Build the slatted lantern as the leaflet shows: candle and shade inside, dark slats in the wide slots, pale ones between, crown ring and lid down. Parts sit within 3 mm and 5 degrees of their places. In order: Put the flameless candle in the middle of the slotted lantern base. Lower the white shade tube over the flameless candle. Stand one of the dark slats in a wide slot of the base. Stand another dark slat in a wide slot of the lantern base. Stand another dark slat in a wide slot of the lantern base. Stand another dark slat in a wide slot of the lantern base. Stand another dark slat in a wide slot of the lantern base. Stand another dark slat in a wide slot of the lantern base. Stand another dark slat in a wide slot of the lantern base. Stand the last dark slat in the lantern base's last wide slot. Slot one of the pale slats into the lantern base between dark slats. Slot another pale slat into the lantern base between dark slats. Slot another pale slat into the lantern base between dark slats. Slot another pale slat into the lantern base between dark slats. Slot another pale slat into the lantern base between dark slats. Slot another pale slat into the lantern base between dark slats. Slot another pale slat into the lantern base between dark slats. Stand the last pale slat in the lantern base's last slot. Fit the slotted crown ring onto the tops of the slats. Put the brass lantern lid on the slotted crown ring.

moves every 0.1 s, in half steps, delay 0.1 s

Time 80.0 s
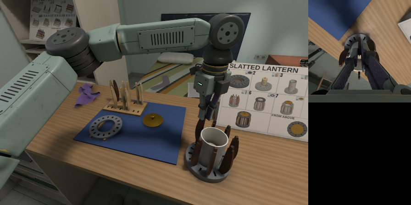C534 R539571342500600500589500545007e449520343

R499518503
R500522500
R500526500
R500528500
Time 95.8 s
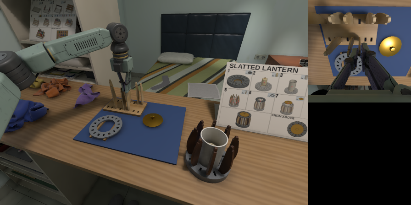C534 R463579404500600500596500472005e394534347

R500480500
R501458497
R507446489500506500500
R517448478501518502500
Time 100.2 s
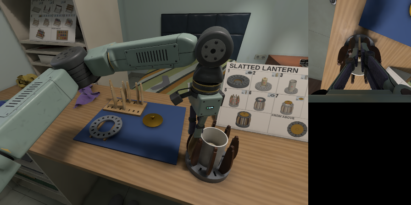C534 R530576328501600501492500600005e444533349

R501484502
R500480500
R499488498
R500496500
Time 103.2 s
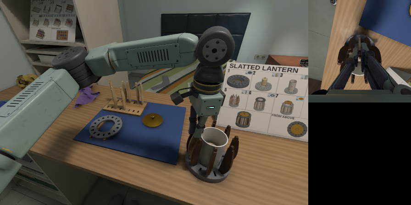C534 R530576328500600500492500600005e444532349

R500482500
R500490500
hold
hold
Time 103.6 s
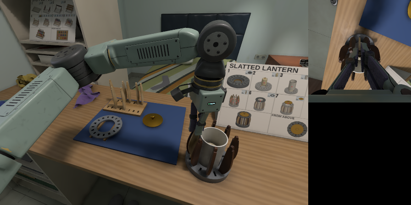C534 R530573328500600500492500600005e444531348

R498506501
R498512501
R498518501
R500518500
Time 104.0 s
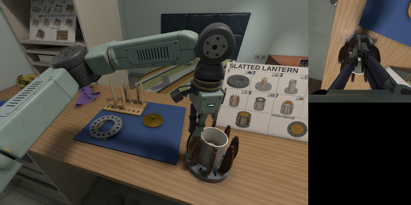C534 R530575328500600500492500600005e444532349

R500512500
hold
hold
hold
R500510500
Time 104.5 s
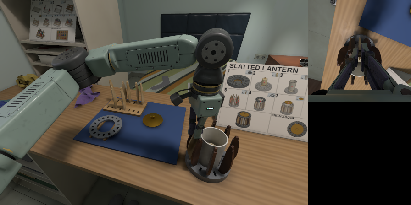C534 R530577328500600500492500600005e444533349

R500518500
R500514500
hold
R500500500
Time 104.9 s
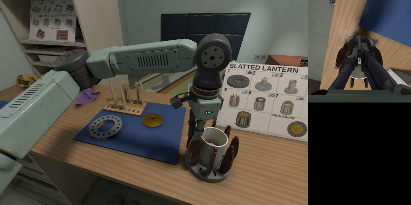C534 R530579328500600500492500600005e444534349

hold
R500500500500500500514
R500500500500500500503
hold
hold
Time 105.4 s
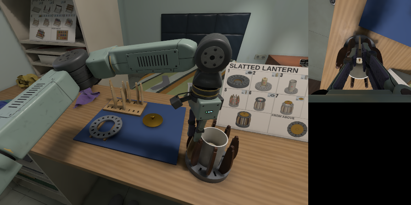C534 R530579328500600500492500600010e444534349

hold
hold
hold
hold
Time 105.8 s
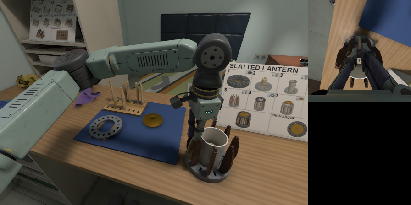C534 R530579328500600500492500600008e443534349

R500480500
R498460501500500500504
R490452511500494500500
R477456524500480500500
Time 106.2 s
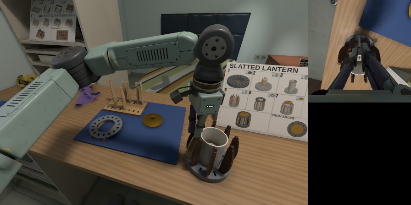C534 R530574328501600500492500600011e444532349

R458462543500450500500
R443470557500420500500
R439480561498400501500
R441488560498394501500
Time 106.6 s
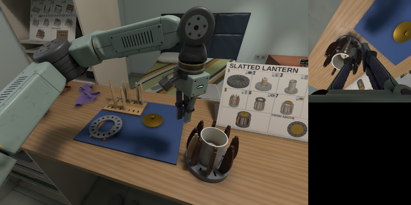C534 R520567337501600500452500587012e435527349

R439494561500388500500
R439496561500386500500
R439498561500386500500
R442500562500388500500e443470484
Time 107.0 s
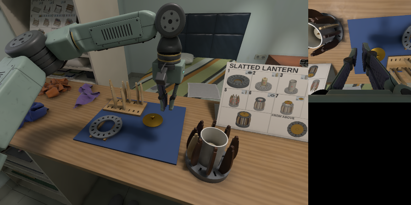C534 R508565350501600500403501525012e420522348

R444502561498388501500
R444504561498390501500e454500494
R444506561500390500500e456510497
R444508561501390502500
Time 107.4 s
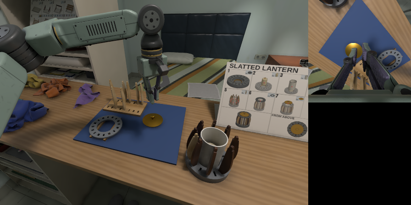C534 R496566363501600499415500447012e409518346

R442508562501386502500e461500491
R445508560500390500500e465512496
R441510565500388500500e465506493
R442508562500388500500
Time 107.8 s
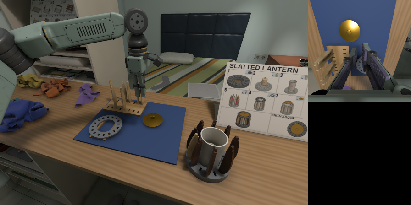C534 R484568376500600500481500402012e401520344

R443506559501388502500e474500493
R444508561501388502500e477512498
R442510562500388500500e482508497
R440510563500390500500
